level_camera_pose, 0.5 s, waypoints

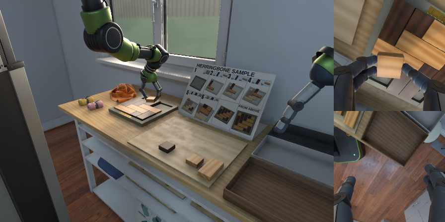R 297 195 344, 0 100 0, 100 0 -6, 126, tips 0 -75 146, 12 74 147, -12 74 147. L -87 390 1027, 9 100 -4, -94 10 32, 43, tips 0 31 145, 12 -29 146, -12 -29 147. Base. Camera 1269, 0 42 91, 100 1 0
R574549336500600500600500494126t500500500i500500500m500500500 L478597507509600496406510532043t500500500i500500500m500500500 B500500500

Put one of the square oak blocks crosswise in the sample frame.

L463593551507600493425510565028t500491498i500507499m500508498
